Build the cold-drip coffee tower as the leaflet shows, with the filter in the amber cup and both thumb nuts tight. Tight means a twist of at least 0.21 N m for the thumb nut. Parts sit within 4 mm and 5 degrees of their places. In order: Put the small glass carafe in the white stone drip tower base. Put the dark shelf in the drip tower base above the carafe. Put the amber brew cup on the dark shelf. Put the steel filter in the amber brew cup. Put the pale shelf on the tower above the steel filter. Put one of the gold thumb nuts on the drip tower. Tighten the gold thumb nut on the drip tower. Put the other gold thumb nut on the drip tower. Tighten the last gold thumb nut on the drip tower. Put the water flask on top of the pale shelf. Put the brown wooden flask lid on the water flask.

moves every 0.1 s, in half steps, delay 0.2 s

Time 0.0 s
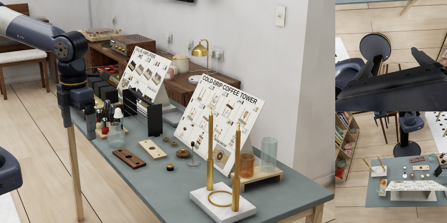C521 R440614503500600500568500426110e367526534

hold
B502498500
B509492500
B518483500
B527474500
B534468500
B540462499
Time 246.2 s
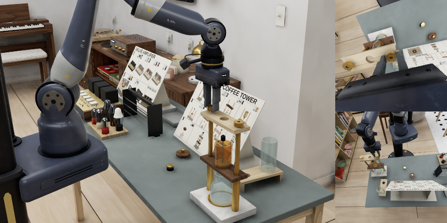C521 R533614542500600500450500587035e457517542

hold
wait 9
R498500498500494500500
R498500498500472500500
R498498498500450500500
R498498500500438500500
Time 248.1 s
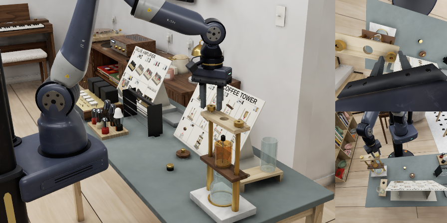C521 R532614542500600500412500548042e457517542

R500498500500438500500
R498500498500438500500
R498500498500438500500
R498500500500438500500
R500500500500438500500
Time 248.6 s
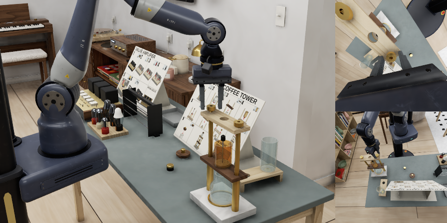C521 R533614542500600500400500491042e457517542

R500498500500440500500
R498498500500440500500
R498500500500438500500
R498500500500438500500
R500500500498438500500
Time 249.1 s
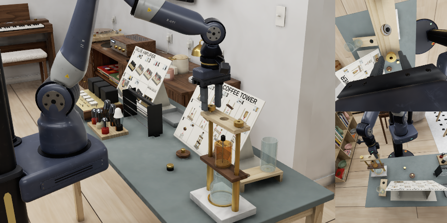C521 R533614542500600500421500438042e457517542

R500498500498438500500
R500498500500438500500
R498500498500438500500
R498500498500438500500
R498498500500440500500
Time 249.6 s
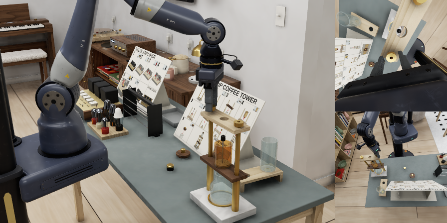C521 R533614542500600499468499405042e457517543

R500498500500438500500
R500500500500438500500
R500500498500440500500
R498500498500444500500
R498500500500466500500
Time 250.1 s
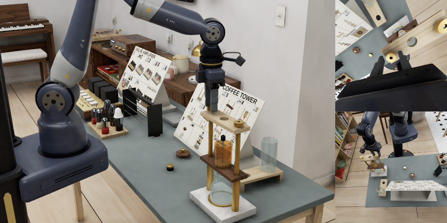C521 R533614542501600499526499403042e457517542

hold
hold
hold
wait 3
R500498500500500500496
hold
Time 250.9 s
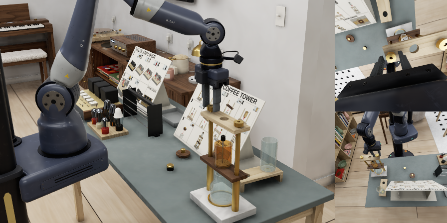C521 R533614542501600499550499413042e457517542

hold
R498500500500500500496
hold
R498500500500500500496
hold
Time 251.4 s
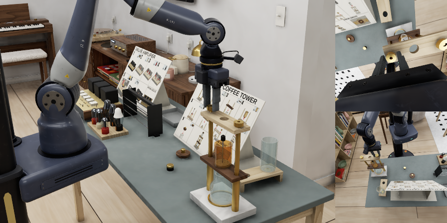C521 R533614542501600499550499413034e457517542

R498498500500500500496
hold
R500498500500500500496
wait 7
R498498500
hold
hold
hold
hold
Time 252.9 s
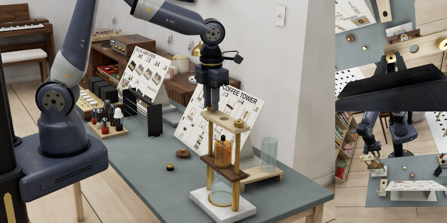C521 R533614542501600499550499413027e457517542

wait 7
R498498500500508500500
R498498500500536500500
R498498500500564500500
R498498500500576500500
R498498500500580500500
R498498500500580500500
R498498500500580500500
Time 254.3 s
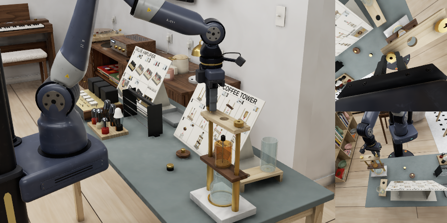C521 R533614542500600499512499401027e457517543

R498498500500578500500
R498498500500580500500
R498498500500580500500
R498498500500580500500
R498498500500580500500
